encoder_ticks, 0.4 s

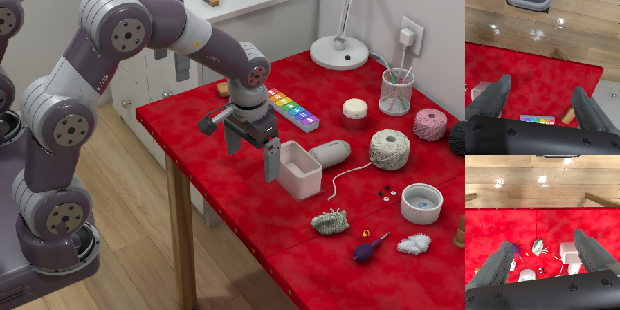R joints -1 13 16 102 4 44 -13, 451 -175 1026, 9 5 -99, -19 98 3, 94. L joints -1 19 10 95 0 55 1, 464 182 1043, 0 0 -100, 0 100 0, 94. Torso joints 700. Camera -158 -1131 1958, 39 67 -63, 86 -51 -1
2041,2194,2227,3213,2090,2545,1903,94,2037,2266,2167,3133,2048,2674,2058,94,700

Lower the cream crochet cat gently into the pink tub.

2084,2349,2257,3084,2192,2424,1651,94,2038,2266,2167,3133,2048,2674,2058,94,700
